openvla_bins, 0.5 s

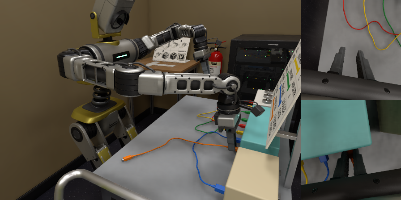R 267 149 673, 18 95 27, -52 33 -79, 11. L 287 -137 1046, 28 94 22, -51 33 -80, 25. Base. Camera 1292, -3 -93 -37

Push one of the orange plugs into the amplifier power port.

130 128 127 128 128 128 0 128 128 128 128 128 128 58 128 128 128
